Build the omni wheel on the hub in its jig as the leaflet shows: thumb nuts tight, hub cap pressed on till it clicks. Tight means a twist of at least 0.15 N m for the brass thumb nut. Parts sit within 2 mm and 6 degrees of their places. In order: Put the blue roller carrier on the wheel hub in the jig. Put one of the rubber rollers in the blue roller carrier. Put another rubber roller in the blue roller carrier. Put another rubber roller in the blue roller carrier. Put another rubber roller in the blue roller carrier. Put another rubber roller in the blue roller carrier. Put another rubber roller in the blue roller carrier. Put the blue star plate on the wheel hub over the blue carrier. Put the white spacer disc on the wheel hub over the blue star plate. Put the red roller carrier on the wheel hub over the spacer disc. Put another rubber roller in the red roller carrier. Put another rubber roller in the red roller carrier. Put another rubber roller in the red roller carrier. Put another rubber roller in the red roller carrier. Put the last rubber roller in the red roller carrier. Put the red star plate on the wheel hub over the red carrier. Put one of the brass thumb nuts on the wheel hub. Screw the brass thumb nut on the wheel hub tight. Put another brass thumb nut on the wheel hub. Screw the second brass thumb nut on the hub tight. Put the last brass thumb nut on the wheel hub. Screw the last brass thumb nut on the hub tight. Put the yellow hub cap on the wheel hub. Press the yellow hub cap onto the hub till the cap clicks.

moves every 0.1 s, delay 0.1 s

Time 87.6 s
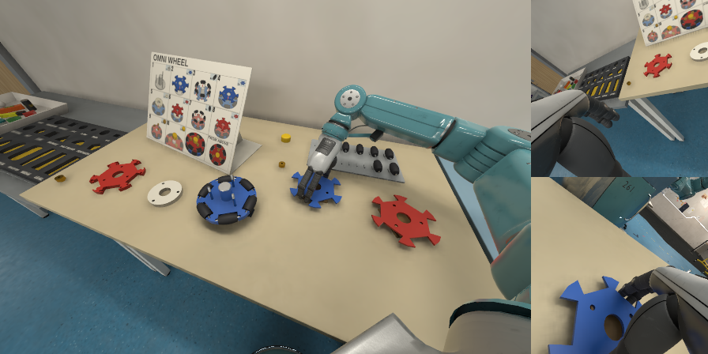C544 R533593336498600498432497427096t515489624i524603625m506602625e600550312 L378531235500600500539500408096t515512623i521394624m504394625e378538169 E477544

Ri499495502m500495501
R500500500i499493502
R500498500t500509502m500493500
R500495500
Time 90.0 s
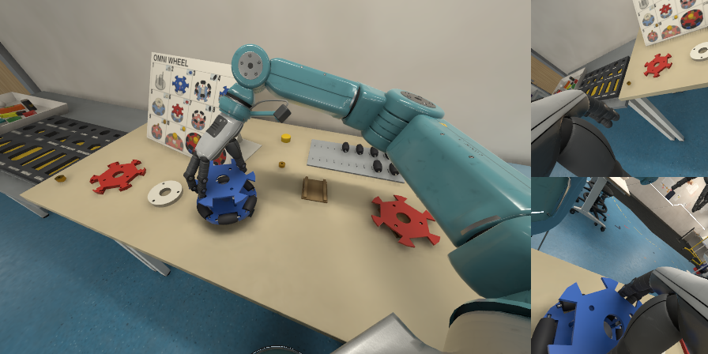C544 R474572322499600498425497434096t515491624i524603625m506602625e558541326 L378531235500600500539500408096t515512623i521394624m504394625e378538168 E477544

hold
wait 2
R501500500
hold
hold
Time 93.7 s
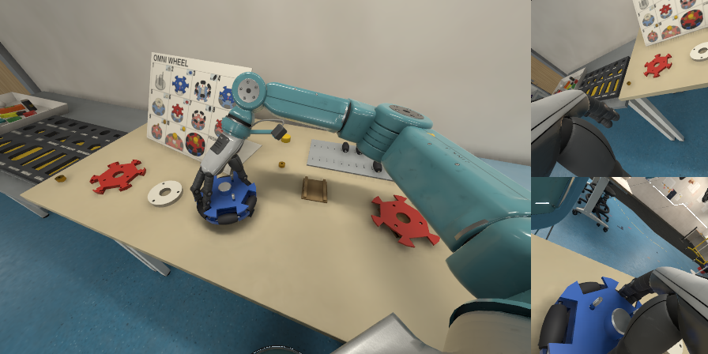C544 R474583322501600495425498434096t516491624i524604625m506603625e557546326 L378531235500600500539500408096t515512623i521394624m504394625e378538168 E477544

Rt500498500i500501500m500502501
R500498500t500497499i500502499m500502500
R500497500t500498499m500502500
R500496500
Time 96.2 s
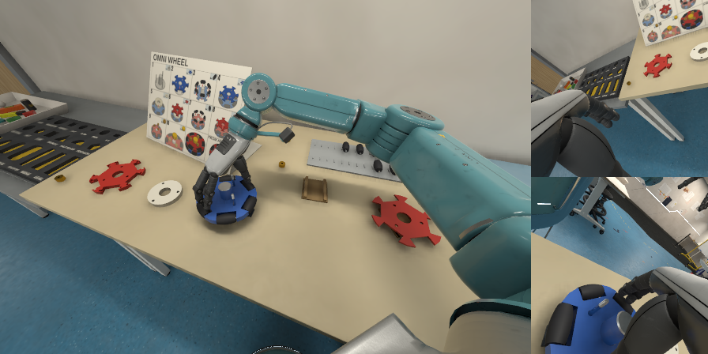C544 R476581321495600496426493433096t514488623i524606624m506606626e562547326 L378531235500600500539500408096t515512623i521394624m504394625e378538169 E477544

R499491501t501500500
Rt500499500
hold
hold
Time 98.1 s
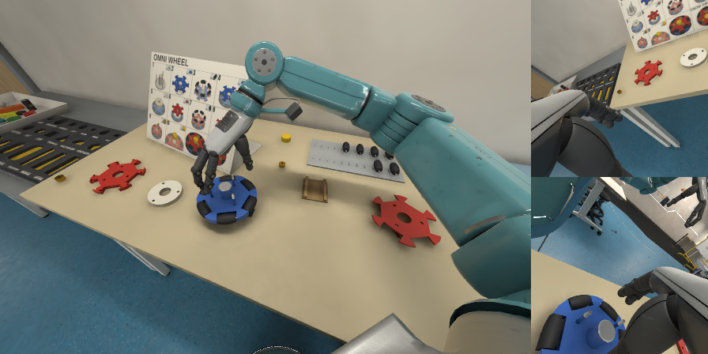C544 R478570322494600496425493434096t515490624i524605625m506605625e563542326 L383536245500600500533500406096t515508624i524399626m506396626e376537173 E477544

R553490522501511499500e549495490 L528526550501514500500t500502500e491494528
R556491524501513499500e549497486 L527526551501515500500e493489529
R557490524500514498500e545496483 L528526553501517500500
R558490524500515498500e543497480 L529527553501518500500
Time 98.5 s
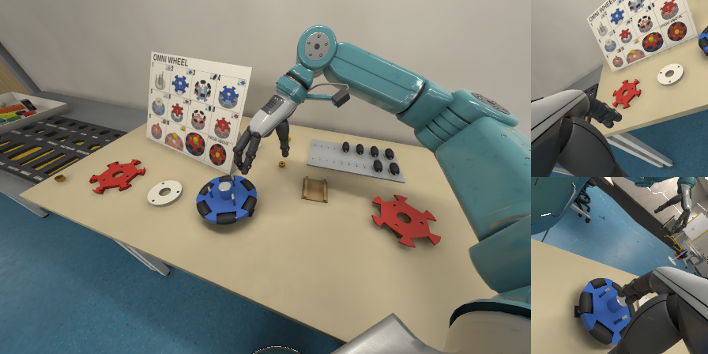C544 R501565333495600498414495448096t515490624i524604625m506604626e581540322 L395548269500600500512500401096t515511623i524398625m506396626e372535184 E477544

R557491524501515498500e539497479 L528527552501517500500e497485539
R557491524501515498500e534497479 L527526551501517500500e499484541
R557490525500515498500e530497479 L527525551502517500500e502485544
R557490525500515498500e525497480 L527526552502517499500e507487547
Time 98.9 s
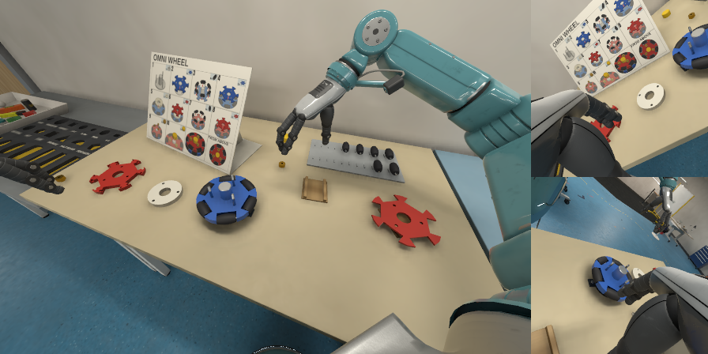C544 R525562343497600499405497468096t515490624i524604625m506604626e598539314 L407559290500600500487500401096t515510624i524398625m506396626e371528201 E477544

R557492524500514498500e521498482 L526526552501516499500e511486550
R554491523500513498500e516497486 L527526552501515500500e514484552
R550492521500511498500 L527526551501514500500e518489552
R541493517500508498500 L525524549502513500500e520499551
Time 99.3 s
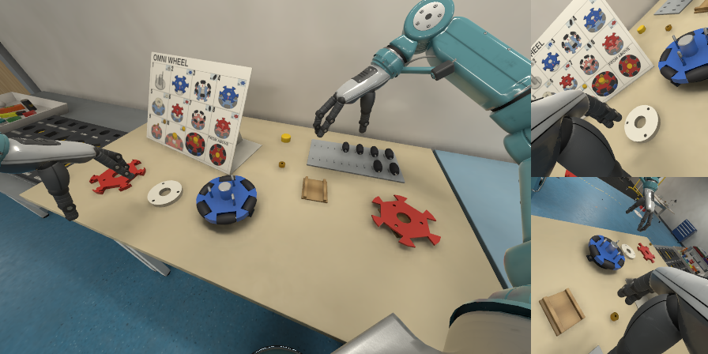C544 R548558353499600500401499488096t515490624i524604625m506604626e607538306 L418570311500600500465500406096t515510624i524398625m506396626e374522222 E477544

R531495514501505499500 L522523545502511500500e519508546
R517497508 L519519537501508500500e517512538
R506499502500501499500 L515514529501505500500
R500500500 L508508517501503500500
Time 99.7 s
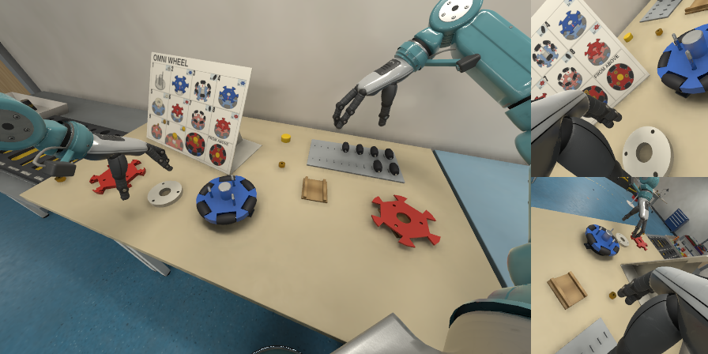C544 R559556358499600500400499494096t515490624i524604625m506604626e609537304 L427578328500600500452500412096t515510624i524398625m506396626e382523242 E477544

hold
hold
L500499500
hold
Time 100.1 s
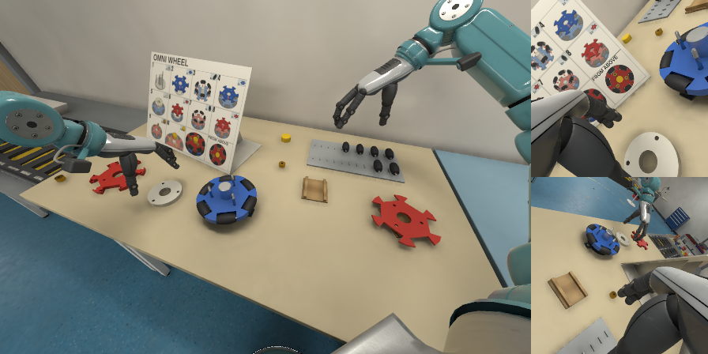C544 R559556358500600500400500494096t515490624i524604625m506604626e609537304 L428580331501600501450501413096t515510624i524398625m506396626e384525246 E477544

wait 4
L500509500
L500518500
L500524500
L499523500e502501503
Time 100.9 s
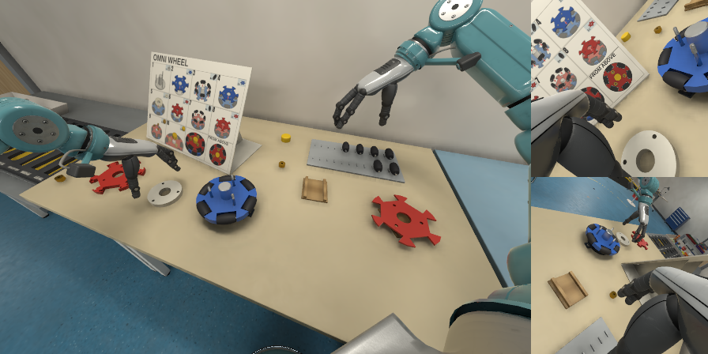C544 R559556358500600500400500494096t515490624i524604625m506604626e609537304 L428583331501600501450501413096t515510624i524398625m506396626e384526246 E477544

L500520500
R500500500 L500517501
L500515500
L500511500
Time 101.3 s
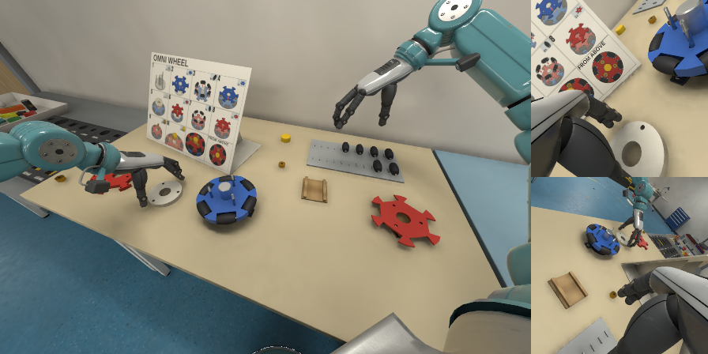C544 R559556358500600500400500494096t515490624i524604625m506604626e609537304 L428592331500600501450501413096t515510624i524398625m506396626e385528248 E477544

L500506500
hold
hold
Lt500495501i500501500m500502500
Lt500489501i500507500m500508500
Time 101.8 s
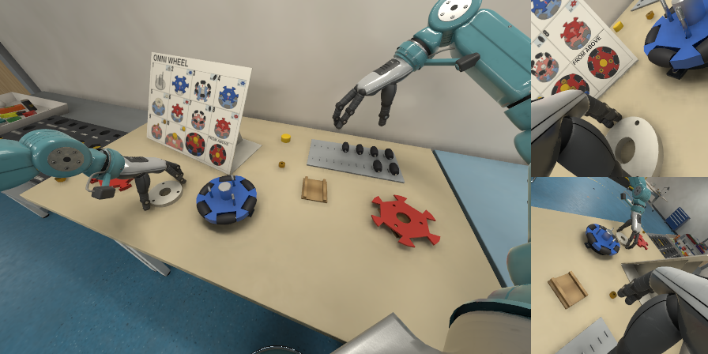C544 R559556358500600500400500494096t515490624i524604625m506604626e609537304 L428595332501600501450501413096t515510624i524398625m506396625e385529248 E477544

Lt500488501i500509500m500512500
Lt500495500m500511500
Lt500498501i500497500m500499500
Lt500490501i500500501m500499500
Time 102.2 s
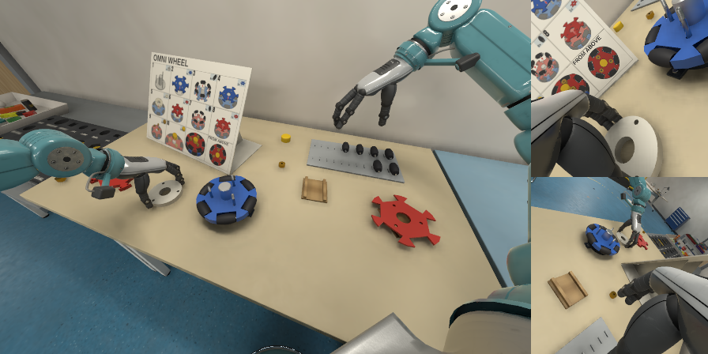C544 R559556358500600500400500494096t515490624i524604625m506604626e609537304 L428594332501600501450501413083t515503624i524405626m506404625e385529248 E477544

Lt500482502i499505502m500502501
L500501500t501481501m500507500
Lt501482501i500508501m500509500
L500500500i500509501
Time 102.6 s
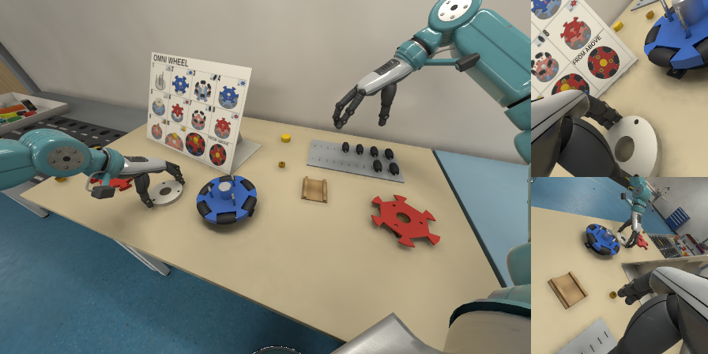C544 R559556358500600500400500494096t515490624i524604625m506604626e609537305 L428594332500600501450501413082t515500625i524402626m506403625e385529248 E477544

L500498500
L500493500
L500486500
L500478500
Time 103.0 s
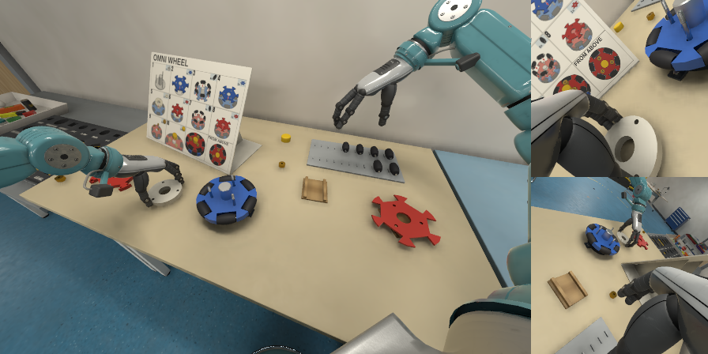C544 R559556358500600500400500494096t515490624i524604625m506604626e609537304 L428593331500600501450501413081t515500625i524403626m506404625e385528248 E477544

L500472500
L500463500
L500456500
L500452500
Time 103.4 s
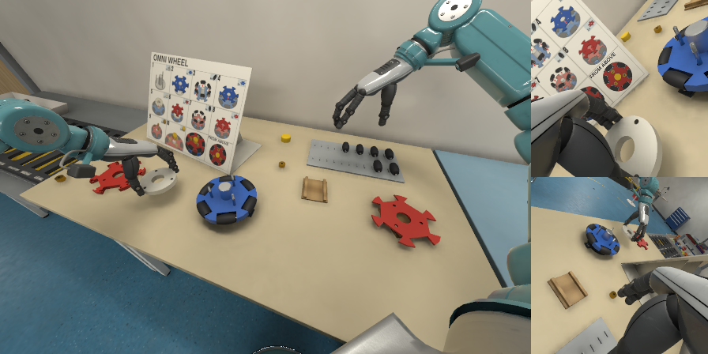C544 R559556358500600500400500494096t515490624i524604625m506604626e609537304 L428580331501600501450501413081t515500625i524403626m506404625e385523246 E477544

L500453500
L501460500
L501468500
L500482500
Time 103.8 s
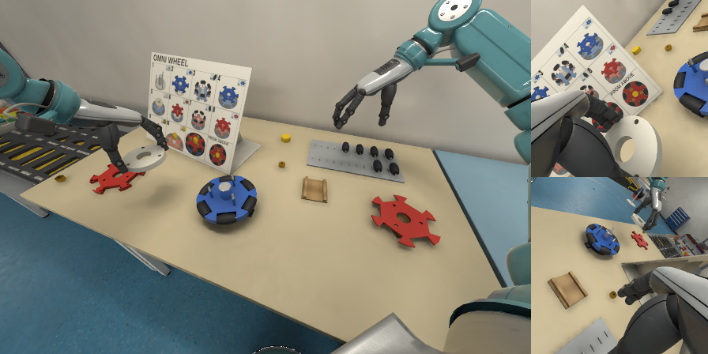C544 R559556358500600500400500494096t515490624i524604625m506604626e609537304 L428563331501600501450501413081t515500625i524403626m506404625e387516245 E477544

hold
hold
hold
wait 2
B497498491
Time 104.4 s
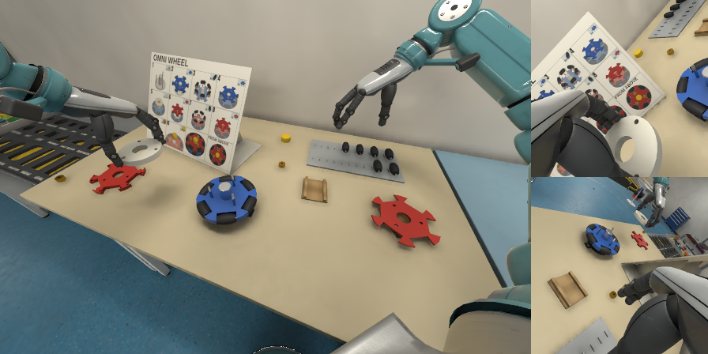C544 R559556358500600500400500494096t515490624i524604625m506604626e609537304 L428559331501600501450501413081t515500625i524403626m506404625e388514244 E477544

B492496475
B487493458
B483491445
L501499500 B480490437
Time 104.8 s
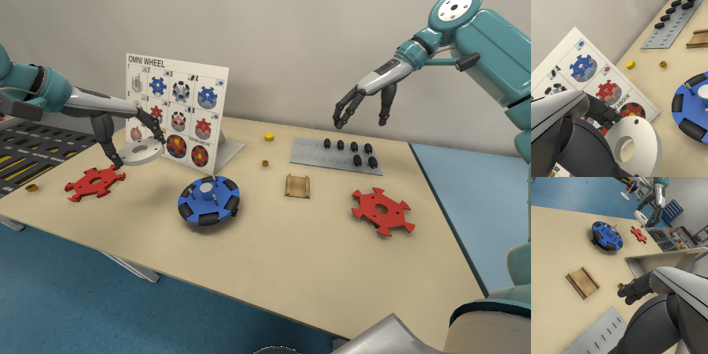C544 R559556358500600500400500494096t515490624i524604625m506604626e606537307 L428559331501600501450501413081t515500625i524403626m506404625e386514242 E477544

B479490434
B481491438
B484492447
B488494460
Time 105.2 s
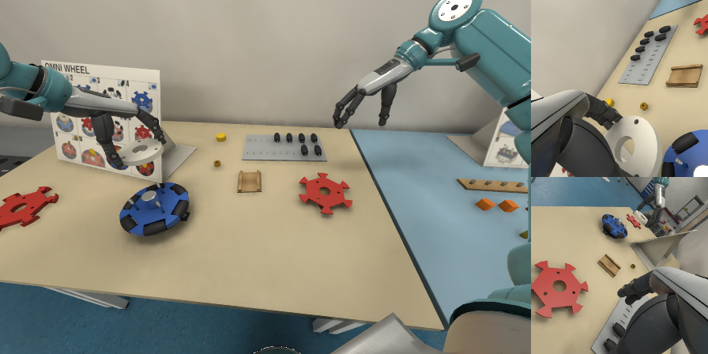C544 R559556358500600500400500494096t515490624i524604625m506604626e606537307 L428559331500600501450501413081t515500625i524403626m506404625e386514243 E477544

B493497477
hold
hold
hold
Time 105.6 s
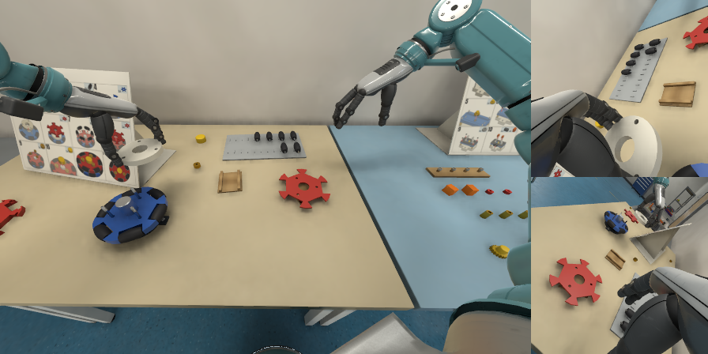C544 R559556358500600500400500494096t515490624i524604625m506604626e609537304 L428559331500600501450501413081t515500625i524403626m506404625e388514245 E477544

hold
hold
hold
hold
L500496500
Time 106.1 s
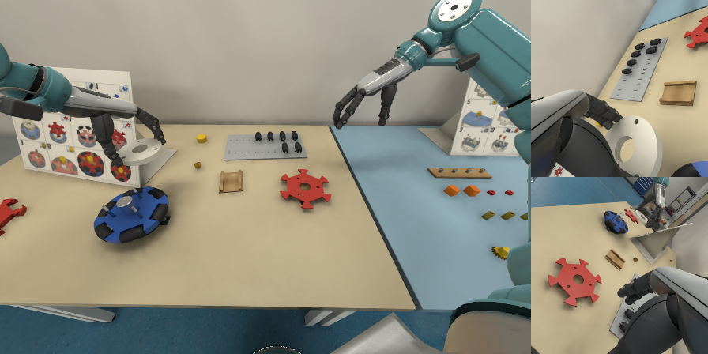C544 R559556358500600500400500494096t515490624i524604625m506604626e609537304 L428559331501600501450501413081t515500625i524403626m506404625e388514244 E477544

L500493498
L497500490
L493510480500502500500
L491517473500512500500
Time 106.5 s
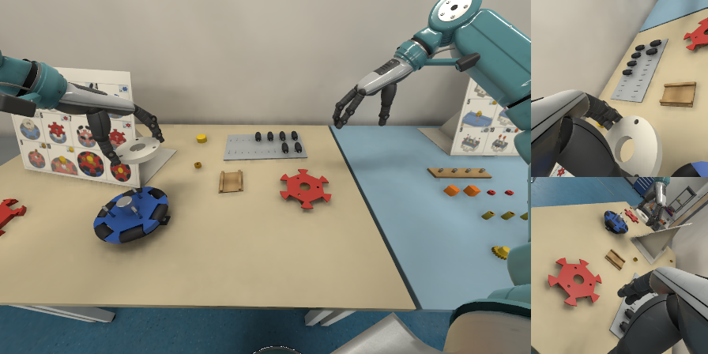C544 R559556358500600500400500494096t515490624i524604625m506604626e609537304 L428558330500600501450501413081t515500625i524403626m506404625e387513243 E477544

L490518470500524500500
L490519471499530500500
L491518473499531500500e490515490
L493516477500525499500e494508493
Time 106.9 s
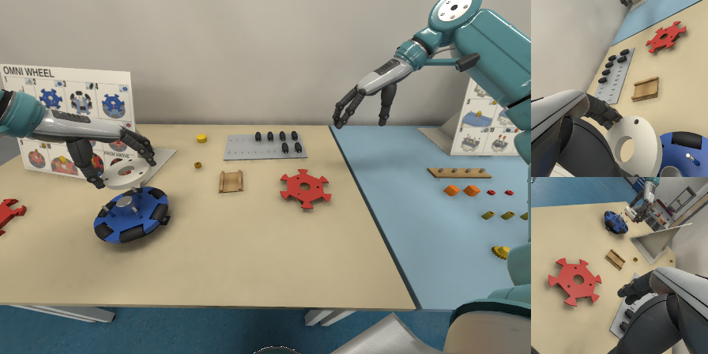C544 R559556358500600500400500494096t515490624i524604625m506604626e609537304 L424564320500600501432501426081t515500625i524403626m506404625e380521236 E477544

L494513482500517499500e496503494
L497508490499509500500
L499503497
hold
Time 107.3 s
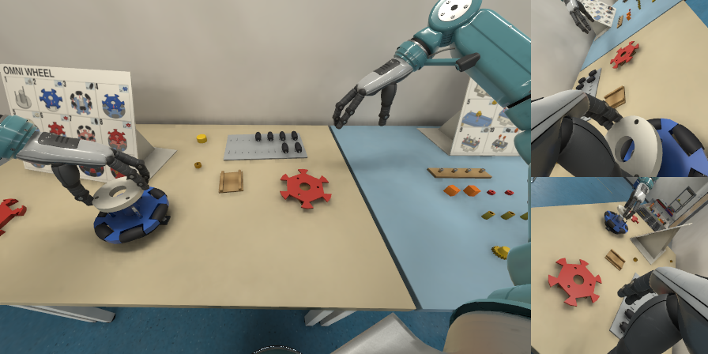C544 R559556358500600500400500494096t515490624i524604625m506604626e609537304 L422570311501600501412502452081t515500625i524403626m506404625e378523233 E477544

L500500500
hold
L499501499
L498504499501500500500
L497506499t502483500i498508501
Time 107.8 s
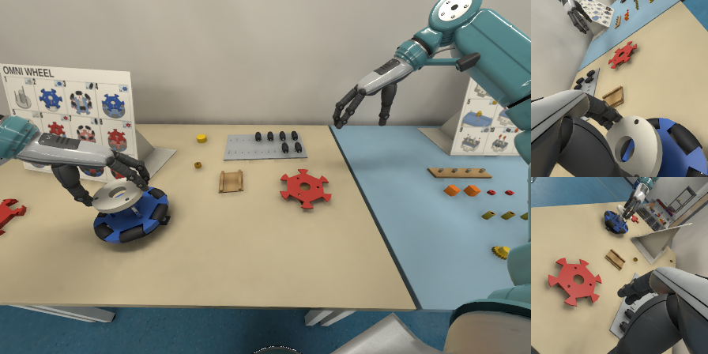C544 R559556358500600500400500494096t515490624i524604625m506604626e609537304 L422571310501600500412501452081t515500625i524403626m506404625e378523233 E477544

L498505499
L500504500
L500503500
L500503500
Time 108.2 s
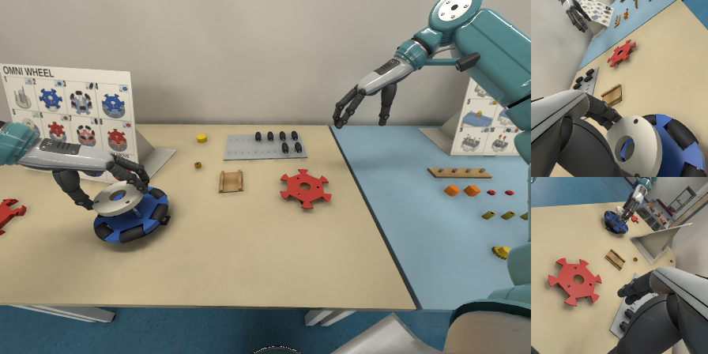C544 R559556358500600500400500494096t515490624i524604625m506604626e609537304 L421573310501600501412502452081t517499625i523403626m506404625e377524233 E477544

L500503500
L500504500
L500504500t499483501
L500505500
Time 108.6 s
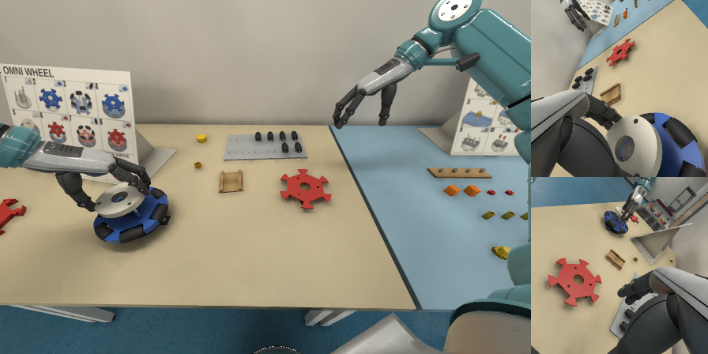C544 R559556358500600500400500494096t515490624i524604625m506604626e609537304 L421574310501600501412502452081t517499625i523403626m506404625e377524233 E477544

L500505500
L500504500e501496500
Le501496500
hold
